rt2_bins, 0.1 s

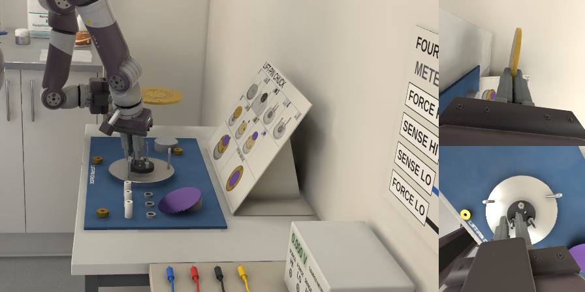R 459 -5 69, 14 30 -94, 91 -42 0, 16. L 467 310 118, 99 15 -1, 1 0 100, 8. Base. Camera 384 -1461 642, 18 92 -35, 98 -16 8

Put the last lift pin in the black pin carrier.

0 128 128 136 128 128 128 212 128 128 128 128 128 128 255 128 128 128
